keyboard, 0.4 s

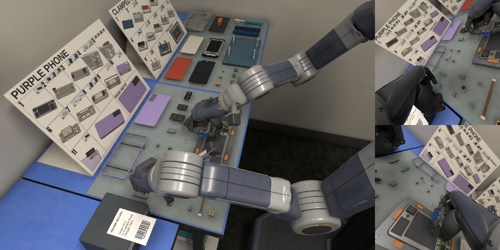R 31 591 550, -4 100 2, -96 -5 29, 15, tips 17 26 107, 18 66 108, 6 45 64, -10 41 58, -21 41 52. L -83 569 347, -1 100 0, 64 0 -77, 15, tips 17 -26 106, 17 -68 108, 7 -44 74, -10 -40 66, -22 -39 59. Base. Camera 636, -2 71 71, 100 3 0

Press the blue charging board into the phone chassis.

R> d23 f8 s49 x15
